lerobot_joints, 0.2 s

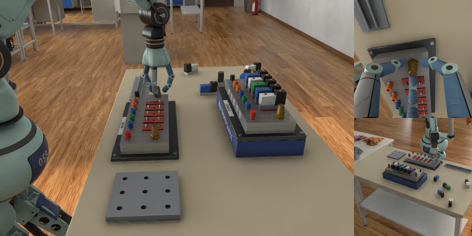R joints -29 26 107 -7 40 76, 398 230 892, 0 -1 -100, 74 -67 0, 34, tips 0 -25 146, 22 12 146, -22 12 146. Torso joints 255. Base. Camera 381 -812 1294, 7 89 -44, 100 -9 -2
{"j1.pos": -29.0, "j2.pos": 26.2, "j3.pos": 106.9, "j4.pos": -6.9, "j5.pos": 39.7, "j6.pos": 76.5, "grip.pos": 24, "thumb_x.pos": 0.0, "thumb_y.pos": -25.4, "thumb_z.pos": 146.4, "index_x.pos": 22.1, "index_y.pos": 12.2, "index_z.pos": 146.4, "middle_x.pos": -21.7, "middle_y.pos": 12.3, "middle_z.pos": 146.4, "t1.pos": 255.0, "forward.pos": 0.0, "left.pos": 0.0, "turn_left.pos": 0.0}

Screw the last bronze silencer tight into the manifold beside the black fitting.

{"j1.pos": -29.0, "j2.pos": 26.3, "j3.pos": 107.1, "j4.pos": -7.2, "j5.pos": 39.3, "j6.pos": 51.3, "grip.pos": 24, "thumb_x.pos": 0.0, "thumb_y.pos": -25.8, "thumb_z.pos": 146.5, "index_x.pos": 22.1, "index_y.pos": 12.1, "index_z.pos": 146.3, "middle_x.pos": -21.9, "middle_y.pos": 12.4, "middle_z.pos": 146.4, "t1.pos": 255.0, "forward.pos": 0.0, "left.pos": 0.0, "turn_left.pos": 0.0}
